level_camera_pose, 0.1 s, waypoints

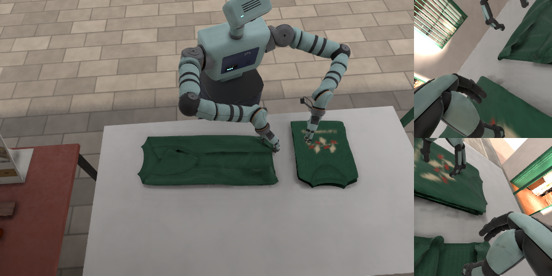R 248 1154 617, -4 100 5, 76 6 -64, 50, tips 13 8 104, 18 71 105, 4 71 105. L 444 1184 684, -2 99 -11, 27 11 96, 51, tips 13 -7 105, 18 -71 105, 3 -71 105. Base. Camera 1284, -3 87 50, 100 4 0
R562788404496600505576506436050t500500500i500500500m500500500 L611796421498599489527511596051t500500500i500500500m500500500 B500500500

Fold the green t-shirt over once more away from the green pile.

R563790399497600504574505433051 L606796422497599490531511594051t500500499
